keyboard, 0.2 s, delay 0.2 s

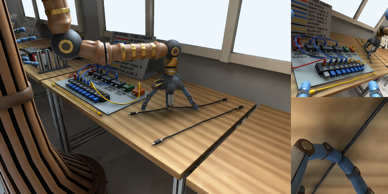R 110 484 867, 0 100 0, 1 0 100, 0, tips 0 -8 165, 121 0 174, 0 9 166, -129 0 171. L -663 261 1172, 98 -1 19, 5 -95 -32, 195, tips 0 110 179, 110 0 179, 0 -109 179, -109 0 179. Camera 505, 0 44 90, 100 0 0

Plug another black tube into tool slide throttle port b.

-
